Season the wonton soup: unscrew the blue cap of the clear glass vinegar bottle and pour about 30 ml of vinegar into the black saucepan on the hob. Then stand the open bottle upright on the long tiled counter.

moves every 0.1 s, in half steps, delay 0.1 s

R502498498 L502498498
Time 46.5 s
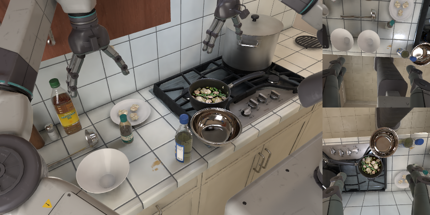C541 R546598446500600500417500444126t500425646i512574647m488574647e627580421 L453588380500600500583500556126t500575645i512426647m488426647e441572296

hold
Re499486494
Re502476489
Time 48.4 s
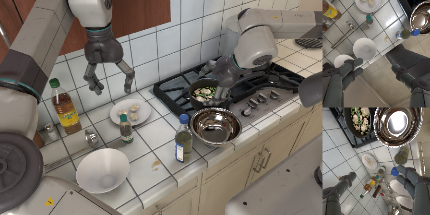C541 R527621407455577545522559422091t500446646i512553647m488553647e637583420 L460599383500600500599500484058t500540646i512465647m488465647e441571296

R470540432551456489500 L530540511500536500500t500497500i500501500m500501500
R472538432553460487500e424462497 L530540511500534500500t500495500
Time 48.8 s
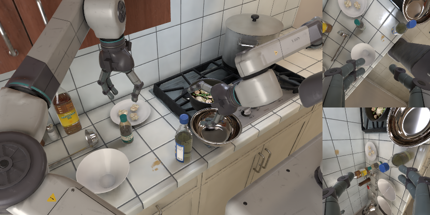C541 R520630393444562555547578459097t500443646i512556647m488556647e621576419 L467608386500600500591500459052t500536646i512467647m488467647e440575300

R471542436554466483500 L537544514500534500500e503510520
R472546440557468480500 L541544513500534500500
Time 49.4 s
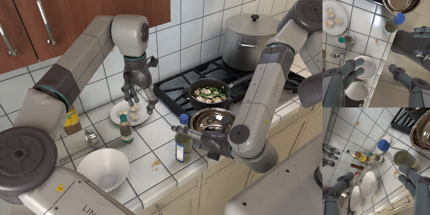C541 R510646376434538565567569528097t500443646i512556647m488556647e579568403 L479622391500600500570500428052t500535645i512466647m488466647e442579308

R483574485555482477500e385516420 L564530520502534500500
R487574492556482474500 L570522521500534500500
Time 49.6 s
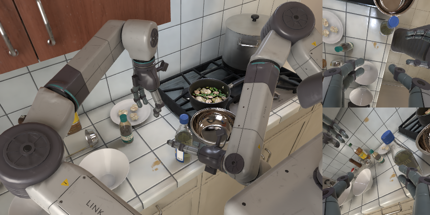C541 R508654374432530567569556545097t500443646i512556647m488556647e566570395 L485626393500600500560500420052t500535645i512466647m488466647e444580311

R489570496556484472500 L572520520500534500500
R492560501556488470500e427548441 L572516520500534500500
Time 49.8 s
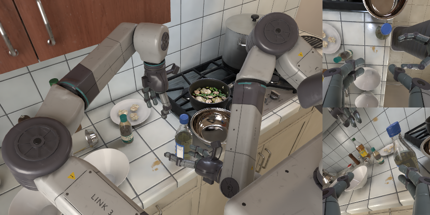C541 R505663373430521568571534562097t500443646i512556647m488556647e556573386 L494629396500600500547500412052t500535645i512466647m488466647e446580316

R494550501552490471500e449564472 L570516519500534500500
R494538503539494477500e472558501 L562514518500534500500
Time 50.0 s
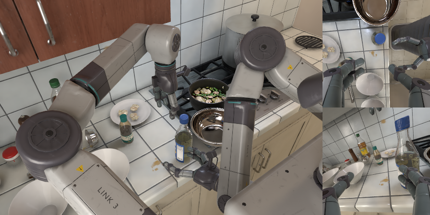C541 R505668373429516569571518568097t500443646i512556647m488556647e550580382 L499630398500600500539500408052t500535645i512466647m488466647e450581321

R496528503524496484500e488546512 L552514518500532500500
R498512502511498492500e498522511 L541508515502524500500
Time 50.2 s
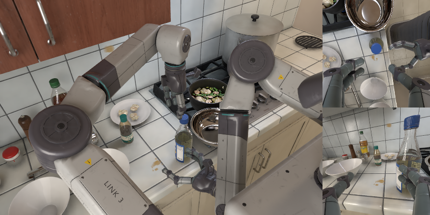C541 R504672374429512569570503571097t500443646i512556647m488556647e548585383 L505632400500600499527499404052t500535645i512466647m488466647e453582325

L532506511502516500500
R502498498 L519502503
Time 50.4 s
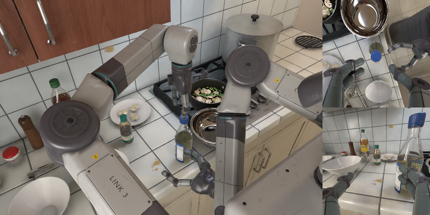C541 R503673374429512569570500572097t500443646i512556647m488556647e548586383 L509634402500600500519500402052t500535645i512466647m488466647e454582327

hold
hold
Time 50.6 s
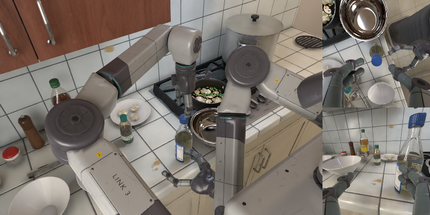C541 R503673374429512569570500572097t500443646i512556647m488556647e548586383 L511634402500600500517500401052t500535645i512466647m488466647e455582327

hold
hold
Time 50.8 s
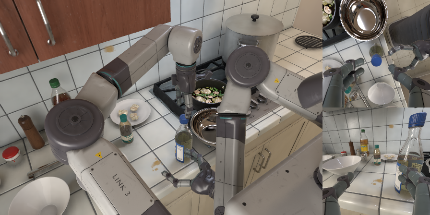C541 R503673374429512569570500572097t500443646i512556647m488556647e548586383 L510634402500600500517500401052t500535645i512466647m488466647e455582327

hold
R504496499 L504496499
hold
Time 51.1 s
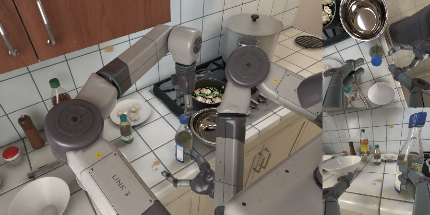C541 R503673374429512569570500572097t500443646i512556647m488556647e548586383 L510634402500600500517500401052t500535645i512466647m488466647e455582327

R504496499 L504494497
L504496497
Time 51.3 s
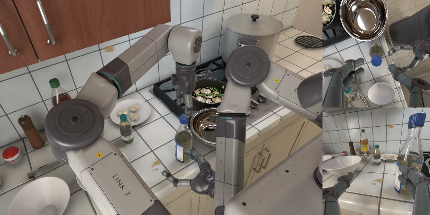C541 R504673374429512569570500572097t500443646i512556647m488556647e549585383 L511633402500600500517500401052t500535645i512466647m488466647e455582327

hold
Li500501500m500501500
L502506498t500499500
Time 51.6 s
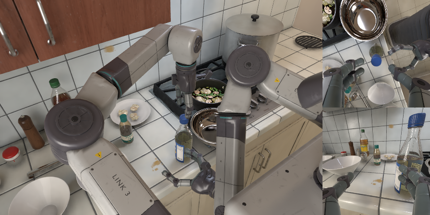C541 R504673374429512569570500572097t500443646i512556647m488556647e549585383 L511633402500600500517500401052t500535645i512466647m488466647e455582327

L501518496t500492499i500506499m500506499
L501530496t500497500i500502500m500502500
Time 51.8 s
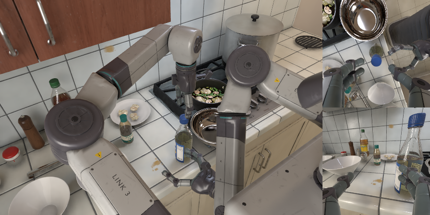C541 R504673374429512569570500572097t500443646i512556647m488556647e549585383 L511635402500600500517500401051t500535645i512467647m488467647e454583327

L501538496t500493499i500506499m500506499e494510499
L501536496t500501500i500499500m500499500
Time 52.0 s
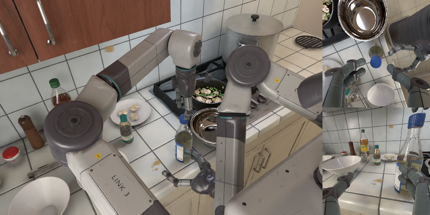C541 R504673374429512569570500572097t500443646i512556647m488556647e549585383 L510638401500600500517500401044t500531645i512470646m488470646e453584327

L502528498
R504498497 L502518498
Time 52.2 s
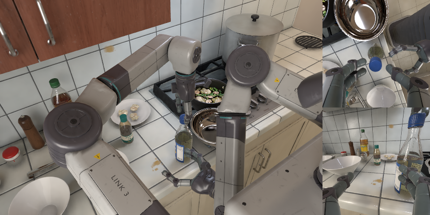C541 R504673374429512569570500572097t500443646i512556647m488556647e548585383 L510642401500600500517500401042t500530645i512471646m488471646e453585327

hold
L504500499
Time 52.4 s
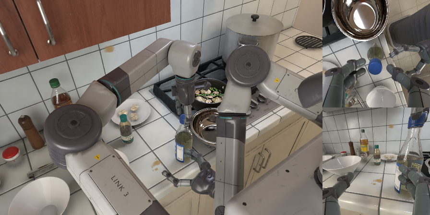C541 R504673374429512569570500572097t500443646i512556647m488556647e548585383 L510644401500600500517500401045t500531645i512469646m488469646e453586327

L504498499
hold
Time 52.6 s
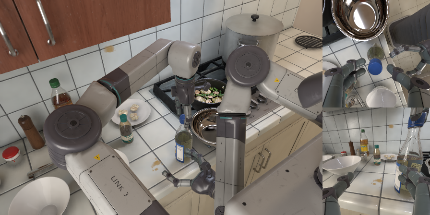C541 R504673374429512569570500572097t500443646i512556647m488556647e548585383 L510644401500600500517500401045t500531645i512469646m488469646e453586327

Lt500496500i500505500m500505500
hold
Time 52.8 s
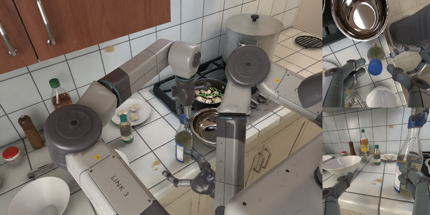C541 R504673374429512569570500572097t500443646i512556647m488556647e548585383 L510644401500600500517500401044t500531645i512470646m488470646e453586327

Lt500496500
Lt500496500i500505500m500505500
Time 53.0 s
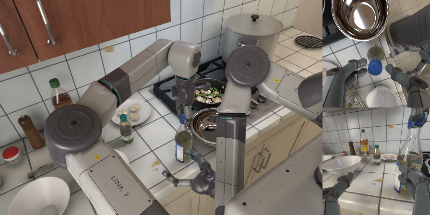C541 R504673374429512569570500572097t500443646i512556647m488556647e548585383 L510644401500600500517500401037t500528645i512473646m488473646e453586327

Lt500496500i500504500m500504500
Lt500496500i500504500m500504500
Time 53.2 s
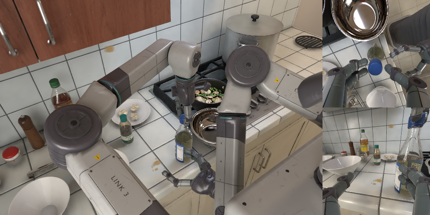C541 R504673374429512569570500572097t500443646i512556647m488556647e548585383 L510644401500600500517500401032t500525645i512476646m488476646e453586327

Lt500496500i500504500m500504500
Lt500496500i500504500m500504500
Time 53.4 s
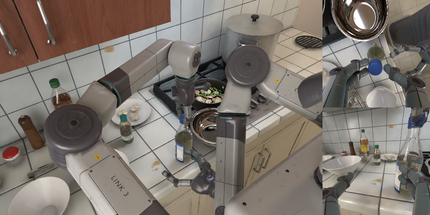C541 R504673374429512569570500572097t500443646i512556647m488556647e548585383 L510644401500600500517500401028t500523645i512478646m488478646e453586327

Lt500496500i500504500m500504500
Lt500501500i500499500m500501500
Lt500489496i500508497m500509497
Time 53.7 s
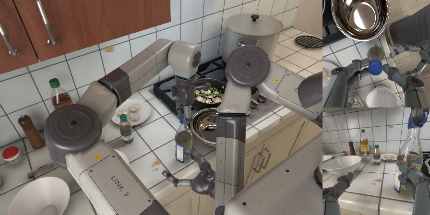C541 R504673374429512569570500572097t500443646i512556647m488556647e548585383 L510644401500600500517500401025t500522645i512479647m488479647e453586327

Lt500478491i500517494m500517494
Lt500471486i500523491m500523491
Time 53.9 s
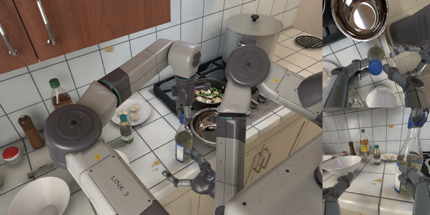C541 R504673374429512569570500572097t500443646i512556647m488556647e548585383 L510644401500600500517500401023t500520645i512480646m488480646e453586327

hold
Li500522491m500524490
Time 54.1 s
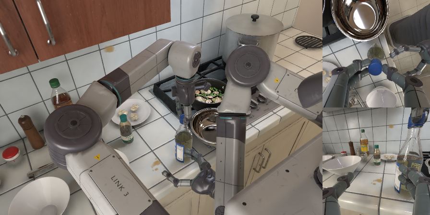C541 R504673374429512569570500572097t500443646i512556647m488556647e548585383 L510644401500600500517500401021t500519644i512482646m488480646e453586327

Lt500473486
hold
L502488500
L502472500
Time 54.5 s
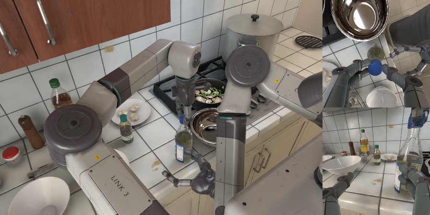C541 R504673374429512569570500572097t500443646i512556647m488556647e548585383 L510644401500600500517500401021t500519644i512482646m488480646e453586327

L493464497
L481464493
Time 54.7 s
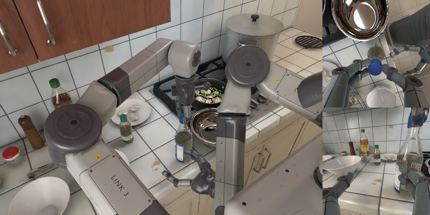C541 R504673374429512569570500572097t500443646i512556647m488556647e548585383 L510642401500600500517500401021t500519644i512482646m488480646e453585326

L460470489
L437480484
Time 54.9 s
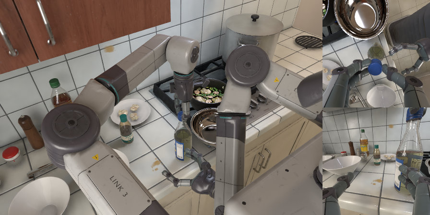C541 R504673374429512569570500572097t500443646i512556647m488556647e548585383 L506639400500600500517500401021t500519644i512482646m488480646e451584324

L424490480
L417496477
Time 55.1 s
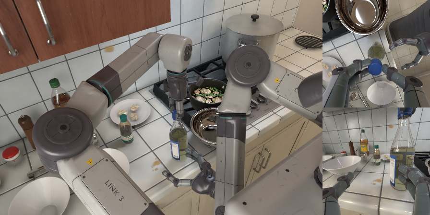C541 R504673374429512569570500572097t500443646i512556647m488556647e548585383 L497638399500600500517500402021t500519644i512482646m488480646e447585319

L427494478
L444496479e476504466
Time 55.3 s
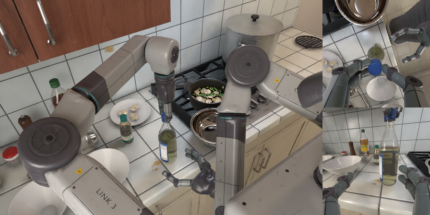C541 R503673374429512569570500572097t500443646i512556647m488556647e548585383 L489639396500600500517500402021t500519644i512482646m488480646e443586314

L463502486e484504476
L481510493e490510489
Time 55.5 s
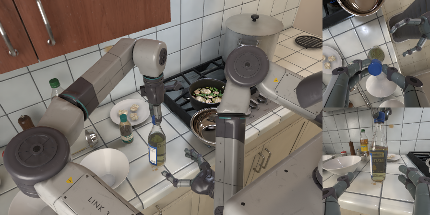C541 R503673374429512569570500572097t500443646i512556647m488556647e548585383 L484639394500600500517500401021t500519644i512482646m488480646e441587311

L494516499e496510499
L500520500e498508502
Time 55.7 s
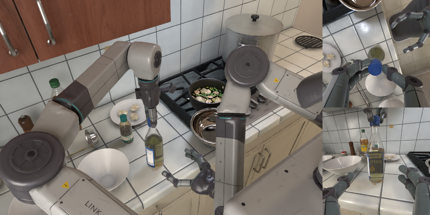C541 R504673374429512569570500572097t500443646i512556647m488556647e548585383 L483641394500600500517500401021t500519644i512482646m488480646e440588311

L502512500
L504502497
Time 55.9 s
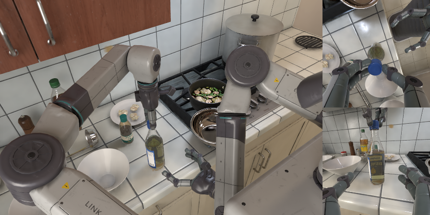C541 R504673374429512569570500572097t500443646i512556647m488556647e548585383 L482644395500600500517500401021t500519644i512482646m488480646e440588311

hold
hold
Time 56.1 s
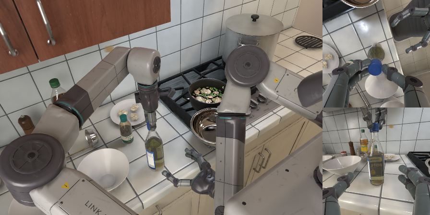C541 R504673374429512569570500572097t500443646i512556647m488556647e548585383 L483644394500600500517500401021t500519644i512482646m488480646e440589311

R500498502t500502500
R488502514t500506500i500496500m500496500
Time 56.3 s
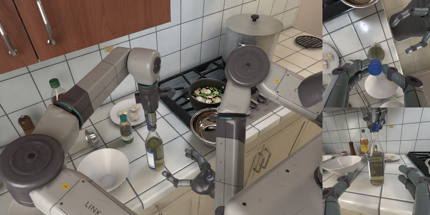C541 R504673374429512569570500572097t500443646i512556647m488556647e548585383 L482644394500600500517500401021t500519644i512482646m488480646e440589311

R474506527
R458510542i500496500m500496500
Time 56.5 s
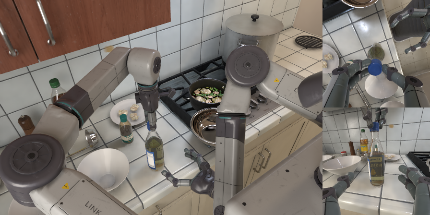C541 R502673376429512569570500572092t500446646i512555647m488555647e549585384 L483644394500600500517500401021t500519644i512482646m488480646e440589311

R447514549i500496500m500496500
R446512552i500496500m500496500
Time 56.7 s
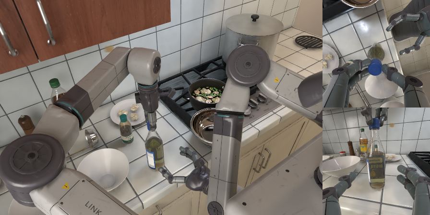C541 R495675382429512569570500571087t500448646i512552647m488552647e549586385 L483644394500600500517500401021t500519644i512482646m488480646e440589311

R453508546t500501500e515512530
R460506541t500502500i500497500m500497500e521522543
